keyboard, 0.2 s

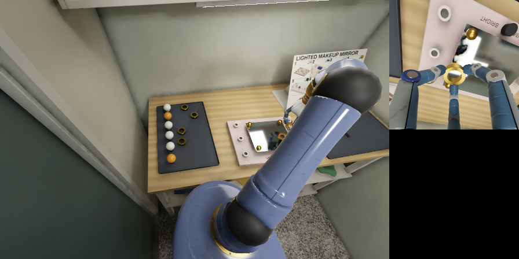R 453 605 476, -1 100 0, -100 -1 6, 35, tips 0 -25 146, 23 13 146, -22 12 146. Base. Camera 707, 0 80 60, 100 0 0

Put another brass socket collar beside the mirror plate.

> d39 f13 s1 x14
